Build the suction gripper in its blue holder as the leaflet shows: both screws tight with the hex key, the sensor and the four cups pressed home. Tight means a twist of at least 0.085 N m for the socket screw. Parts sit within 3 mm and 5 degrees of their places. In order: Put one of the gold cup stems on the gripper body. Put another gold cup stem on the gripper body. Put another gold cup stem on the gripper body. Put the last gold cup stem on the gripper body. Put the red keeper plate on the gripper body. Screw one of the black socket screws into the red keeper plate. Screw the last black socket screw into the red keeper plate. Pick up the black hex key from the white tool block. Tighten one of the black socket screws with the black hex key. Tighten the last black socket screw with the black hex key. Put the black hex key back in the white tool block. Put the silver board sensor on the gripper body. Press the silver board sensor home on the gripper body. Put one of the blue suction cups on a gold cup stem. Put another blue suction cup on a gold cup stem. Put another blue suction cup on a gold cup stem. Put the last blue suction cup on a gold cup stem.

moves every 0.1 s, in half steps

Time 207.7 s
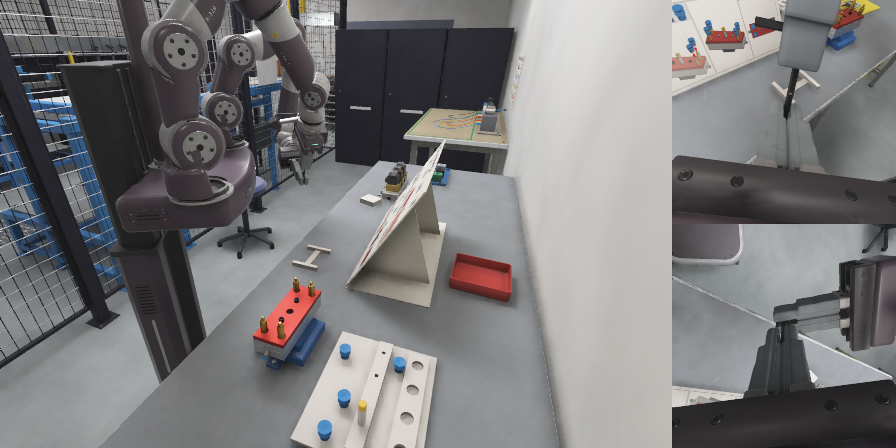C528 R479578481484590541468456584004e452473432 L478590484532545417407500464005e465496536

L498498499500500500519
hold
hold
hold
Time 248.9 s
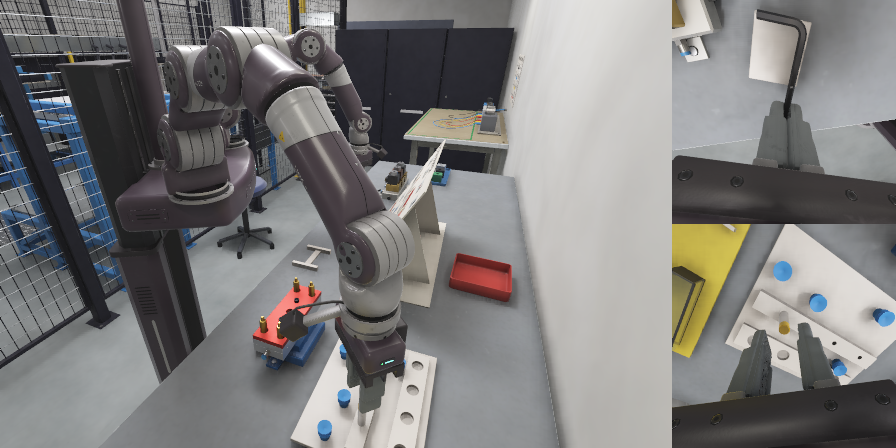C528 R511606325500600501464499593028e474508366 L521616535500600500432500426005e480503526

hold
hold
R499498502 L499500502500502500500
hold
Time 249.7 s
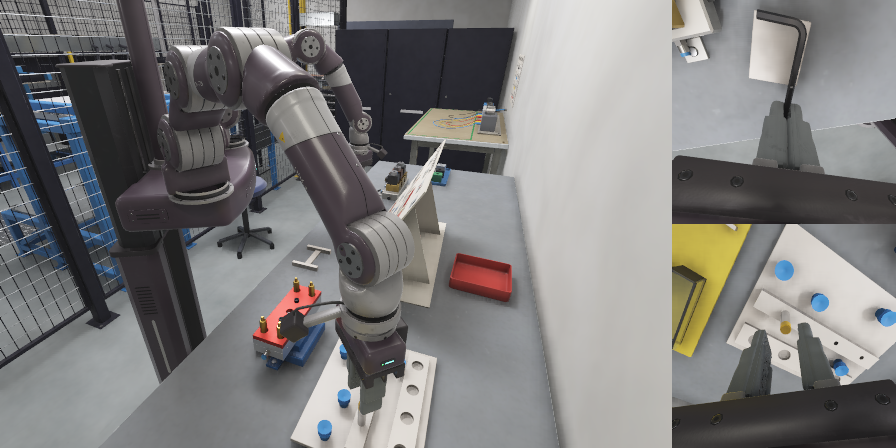C528 R511606324500600500464500593028e474508367 L521616536500600500432500427005e480503526

R499498502 L499512502
L499524502
L497530501
L497530501
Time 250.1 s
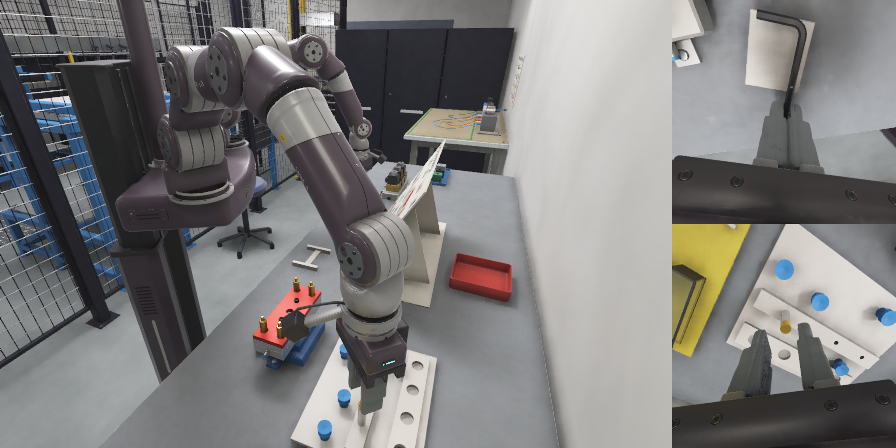C528 R511606325500600500464500593028e474508367 L521621536499600500432500427005e482506526

L497524503
L498516504
hold
L497502501
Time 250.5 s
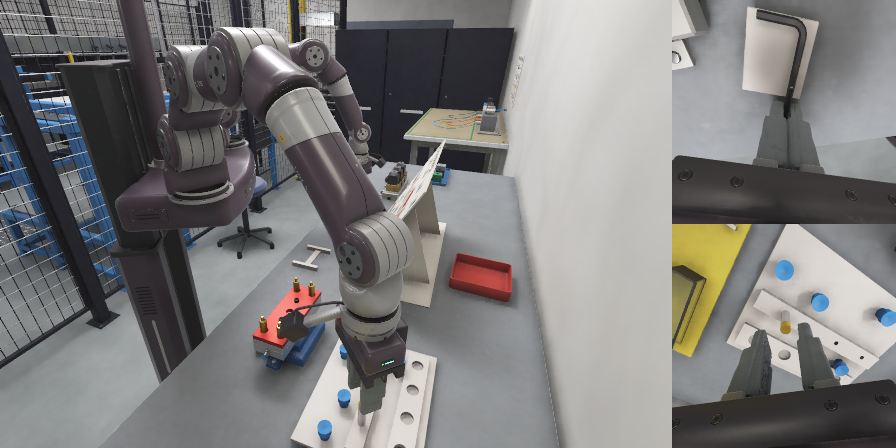C528 R511606324500600500464500593028e474508367 L521624536500600500432500427005e483509527

hold
hold
L499500502500500500500
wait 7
L497498501500500500519
hold
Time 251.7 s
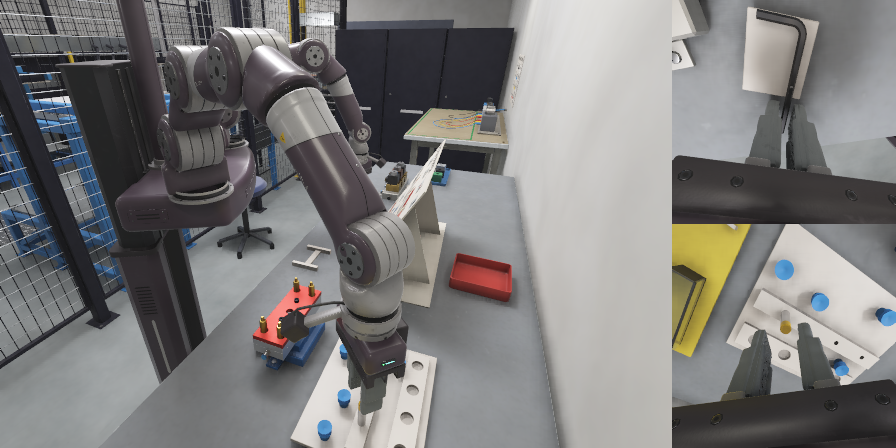C528 R511607325500600500464500593028e474508367 L521624536500600500432500427024e483509527

hold
hold
L497496501
L497488501
L497474501
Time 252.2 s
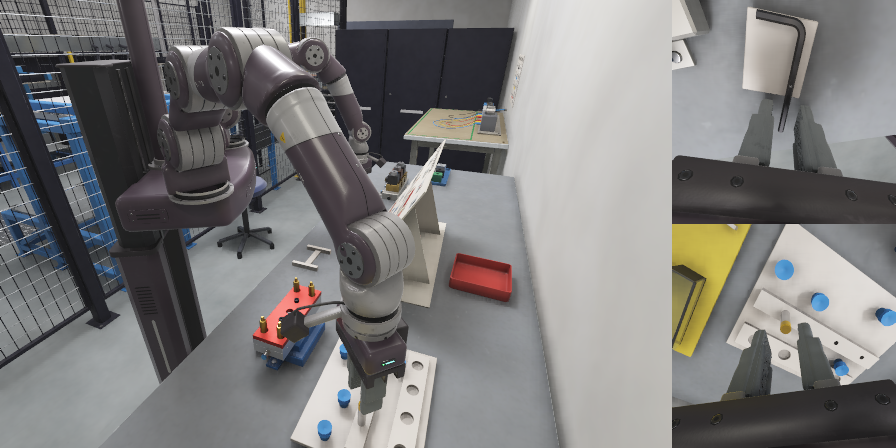C528 R511606325500600500464500593028e474508367 L521623536500600500432500427024e483508527

L498446499
L500420500
L499400502
L498394504
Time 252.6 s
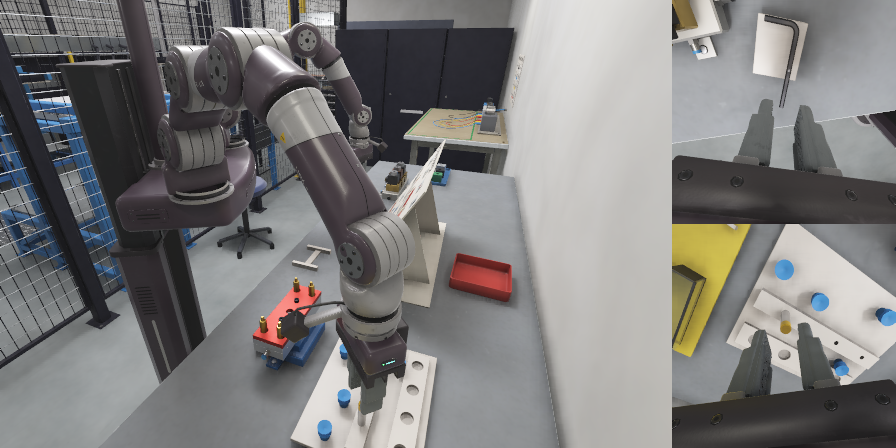C528 R511606324500600500464500593028e474508367 L521608535501600501432501427024e477497525

L497406503
L497426503
L499450502
L499470502
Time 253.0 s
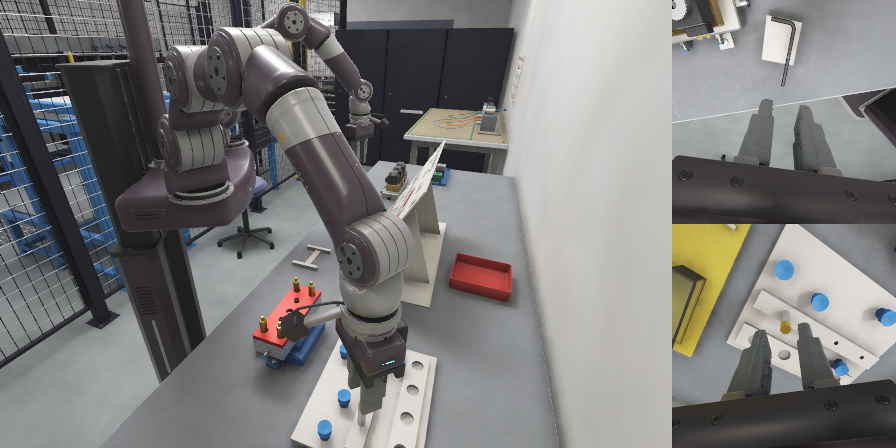C528 R511606324500600500464500593028e474508367 L521591536501600500432501427024e470488523

L497486501
hold
hold
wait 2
L498498504
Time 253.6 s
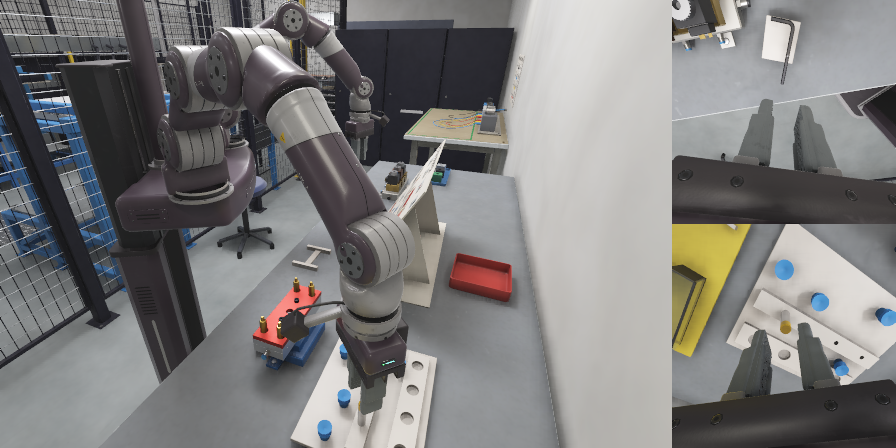C528 R511606325500600500464500593028e474508367 L521590536500600500432500427024e469487523

hold
L498500504
hold
hold
hold
